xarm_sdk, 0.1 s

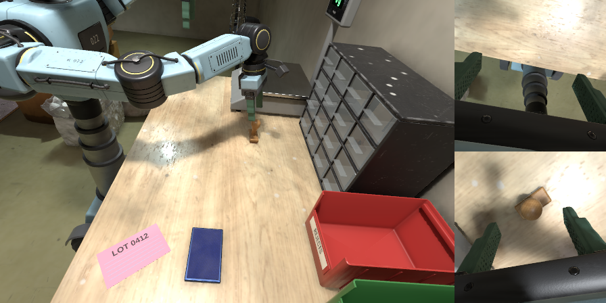R 623 -112 109, 20 -7 -98, -34 -94 -1, 76. L 382 119 287, -1 -1 -100, 0 -100 1, 110. Camera 517 -721 484, 4 73 -68, 100 3 9
right.set_servo_cartesian([622.8, -112.1, 108.8, -179.7, -12.2, -19.9])
right.set_gripper_position(586)
left.set_servo_cartesian([381.6, 119.4, 287.2, 179.7, 0.6, 0.1])
left.set_gripper_position(850)

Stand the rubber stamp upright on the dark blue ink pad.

right.set_servo_cartesian([626.5, -114.0, 95.8, -179.7, -12.2, -19.9])
left.set_servo_cartesian([381.7, 119.3, 287.4, 179.7, 0.6, 0.1])
